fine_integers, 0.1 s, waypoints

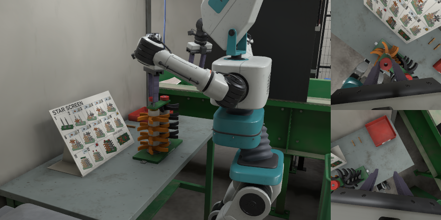R 338 -334 344, 20 -17 -97, -64 -77 0, 57. L 425 31 277, 0 0 -100, 71 -71 0, 41. Base. Camera -137 1348 630, 34 -90 -27, -93 -36 1
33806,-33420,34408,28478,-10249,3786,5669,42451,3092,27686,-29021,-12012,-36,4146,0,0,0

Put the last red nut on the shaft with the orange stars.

33806,-33415,34471,28479,-10246,3788,5669,42451,3092,26886,-29050,-12010,17,3160,51,3,6
